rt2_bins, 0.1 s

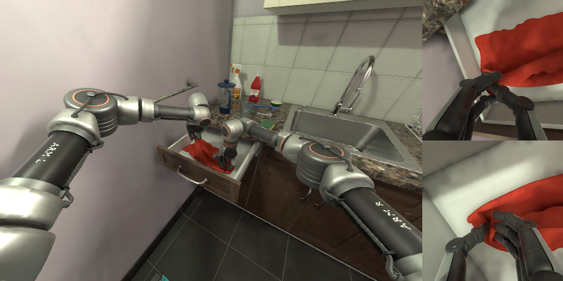R 671 20 68, 2 3 -100, 62 79 4, 6, tips 0 -13 145, 23 10 147, 0 10 147, -23 8 147. L 757 207 180, 31 21 -93, -68 -63 -37, 0, tips 0 5 144, 23 6 144, 0 -11 149, -23 5 144. Base. Head 9 36. Camera 136 14 623, 80 13 -59, 16 -99 0

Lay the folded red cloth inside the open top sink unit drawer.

0 128 128 128 128 128 128 255 128 129 128 128 127 128 128 127 128 128 127 128 128 128 128 128 128 128 255 128 128 128 128 128 128 128 128 128 128 128 128 128 128 128 128 128
